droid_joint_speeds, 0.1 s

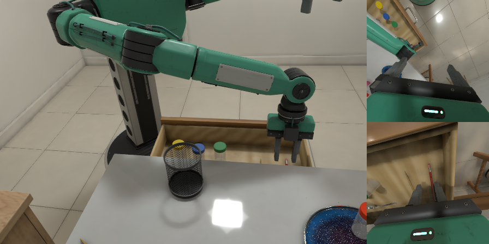R joints 92 -8 -115 47 -81 75 -79, 726 66 54, 11 -13 -99, 73 69 -1, 34. L joints 108 28 -76 71 -82 116 -134, 664 200 423, 0 0 -100, 0 100 0, 110. Torso joints 453. Camera 1054 -437 616, -69 40 -60, 56 82 -9

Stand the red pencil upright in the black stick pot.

[-0.11, -0.08, -0.06, -0.15, -0.06, -0.07, 0.06, 0.69, 0.00, 0.00, 0.00, 0.00, 0.00, 0.00, 0.00, 0.00, 0.000]
